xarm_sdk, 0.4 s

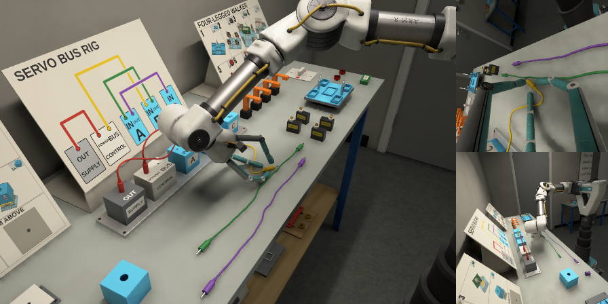R 495 -57 13, -48 -60 -65, 41 50 -76, 27, tips 0 -22 200, 18 6 198, -18 6 198. Base. Camera 214 673 610, 39 -72 -57, -88 -47 -1
arm.set_servo_cartesian([495.1, -57.4, 13.4, -130.2, 0.3, 141.2])
arm.set_gripper_position(133)
arm.move_thumb(0.0, -21.8, 199.8)
arm.move_index(18.2, 5.7, 198.2)
arm.move_middle(-18.4, 5.8, 198.3)
base.move(0.0, 0.0, 0.0)

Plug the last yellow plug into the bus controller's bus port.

arm.set_servo_cartesian([493.9, -58.0, 9.2, -130.2, 0.2, 141.3])
arm.set_gripper_position(24)
arm.move_thumb(0.0, -35.8, 199.8)
arm.move_index(-2.9, -1.3, 191.4)
arm.move_middle(2.6, -1.2, 191.5)
base.move(-0.1, -0.2, 0.0)
